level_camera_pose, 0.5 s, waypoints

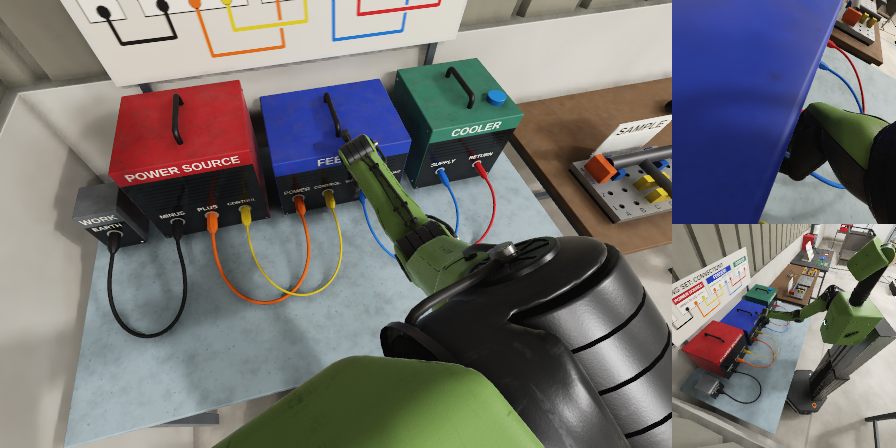R 73 726 556, -35 93 9, 92 33 22, 12, tips 12 31 124, 20 58 125, 9 57 125, -10 43 56. Base. Head -33 58. Camera 800, 0 85 53, 100 0 0
R518682389465593509592533522012t500500500i500500500m500500500r500500500 B500500500 E500500

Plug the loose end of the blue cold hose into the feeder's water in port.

R519682388464593510592533522000t507536483i500480492m496482490 E502500
